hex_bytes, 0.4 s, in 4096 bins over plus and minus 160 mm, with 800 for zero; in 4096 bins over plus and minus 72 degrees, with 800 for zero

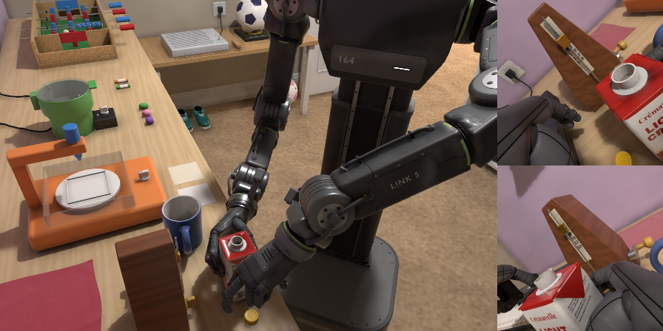R -11 568 461, 38 20 -90, -92 0 -39, 49, tips 13 9 105, 17 71 105, 4 71 105, -11 71 102, -23 71 92. L 20 555 384, 0 100 -1, 92 1 39, 81, tips 13 11 103, 20 -89 104, 5 -89 105, -8 -33 59, -18 -33 52. Camera 644, 1 60 80, 100 -1 0

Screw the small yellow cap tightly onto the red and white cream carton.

80080080080080080091C80080080080080080080080080080080080080080080087E7F89EE7F980F80045180176A80B7FF8A280A7FF89D8008008007EB7F97FC7E4
